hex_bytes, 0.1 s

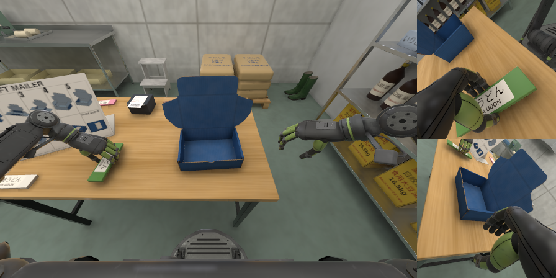R 277 369 272, -12 99 7, -85 -14 51, 52, tips 15 13 124, 21 80 126, 4 80 125, -12 81 122, -27 83 109. L -432 499 316, 0 100 0, -100 0 4, 48, tips 16 -17 125, 21 -80 125, 4 -81 125, -13 -81 121, -27 -76 110. Base. Head 0 49. Camera 537, 0 75 66, 100 0 0

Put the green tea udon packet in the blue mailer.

80080080080080080074C8008008008008008008008008008008008008008008007F36D17557FD7FE6A3A66800800800800800800800800800800800800800800800800800800800800
